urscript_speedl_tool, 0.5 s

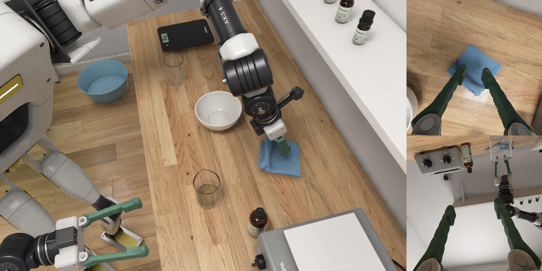R -178 637 242, 97 2 24, -24 0 97, 90. L 173 753 523, 34 93 12, 33 0 -95, 35. Camera 828, -5 80 60, 100 6 0

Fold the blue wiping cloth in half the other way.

speedl(in_tool([0.000, 0.000, 0.000, 0.00, 0.00, 0.00]), a=5) # right
rq_move(70) # right
speedl(in_tool([0.000, -0.026, 0.008, -0.34, 0.00, 0.87]), a=5) # left
rq_move(183) # left
